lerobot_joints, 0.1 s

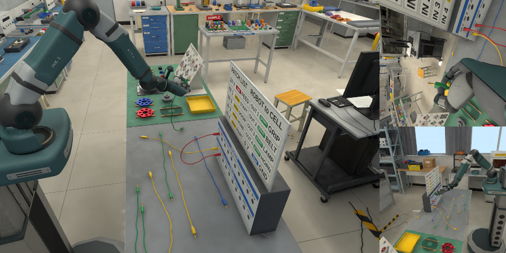R joints -28 40 109 -33 139, 659 330 377, 63 78 5, 48 -34 -81, 2, tips 18 34 106, 18 57 108, 6 44 63. Torso joints 822. Base. Camera 354 -718 889, 24 78 -58, 96 -29 1
{"j1.pos": -27.9, "j2.pos": 40.5, "j3.pos": 109.5, "j4.pos": -33.3, "j5.pos": 139.2, "grip.pos": 2, "thumb_x.pos": 17.9, "thumb_y.pos": 34.0, "thumb_z.pos": 106.3, "index_x.pos": 18.4, "index_y.pos": 57.3, "index_z.pos": 107.7, "middle_x.pos": 6.1, "middle_y.pos": 44.3, "middle_z.pos": 62.8, "t1.pos": 822.0, "forward.pos": 0.0, "left.pos": 0.0, "turn_left.pos": 0.0}

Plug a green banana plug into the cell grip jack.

{"j1.pos": -24.9, "j2.pos": 43.1, "j3.pos": 110.6, "j4.pos": -29.4, "j5.pos": 136.6, "grip.pos": 0, "thumb_x.pos": 18.6, "thumb_y.pos": 44.4, "thumb_z.pos": 100.9, "index_x.pos": 20.3, "index_y.pos": 46.9, "index_z.pos": 101.8, "middle_x.pos": 6.1, "middle_y.pos": 44.4, "middle_z.pos": 62.7, "t1.pos": 822.0, "forward.pos": 0.0, "left.pos": 0.0, "turn_left.pos": 0.0}
